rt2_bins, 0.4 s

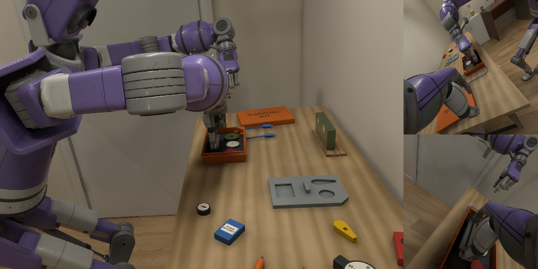R 473 -49 36, 0 0 -100, 28 96 0, 48, tips 15 5 125, 15 91 126, 6 45 63, -10 43 56. L 585 190 92, 0 0 -100, 15 99 0, 22, tips 16 -21 125, 15 -72 126, 7 -43 74, -10 -40 66. Base. Camera 307 -918 451, 14 90 -41, 97 -20 -11

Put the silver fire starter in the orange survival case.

0 127 128 124 128 128 128 169 128 128 128 128 128 128 128 128 128 128 128 128 128 128 128 128 128 128 198 128 128 128 128 128 128 128 128 128 128 128 128 128 128 128
